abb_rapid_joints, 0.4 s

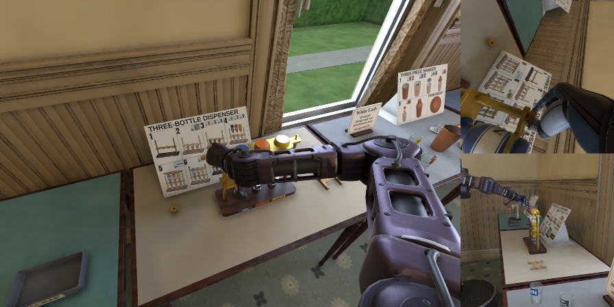R joints 75 57 -94 121 10 -60 19, 550 -186 274, 65 -50 -58, 61 79 0, 6, tips 15 27 103, 13 53 104, 6 38 52, -9 36 47, -18 35 43. Torso joints 742. Base. Head -23 43. Camera 125 -32 709, 67 -28 -68, -39 -92 0
MoveAbsJ [74.6,56.5,-94.0,121.2,9.9,-60.0,18.8], vmax, fine, tool0;
g_MoveTo 6.3;
Set_thumb [14.8,26.5,103.2];
Set_index [13.3,52.7,104.3];
Set_middle [5.8,38.2,52.5];
Set_ring [-8.6,35.8,46.9];
Set_little [-18.2,34.7,42.9];
Set_torso [742.1];
Set_base [0.0,0.0,0.0];
Set_head [-22.8,43.1];

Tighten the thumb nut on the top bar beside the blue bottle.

MoveAbsJ [74.2,54.7,-93.4,119.5,9.7,-64.2,20.3], vmax, fine, tool0;
g_MoveTo 0.0;
Set_thumb [17.6,59.3,85.3];
Set_index [20.3,18.4,83.3];
Set_middle [5.8,38.2,52.4];
Set_ring [-8.9,35.1,47.5];
Set_little [-17.7,33.9,43.7];
Set_base [0.1,-0.1,0.0];
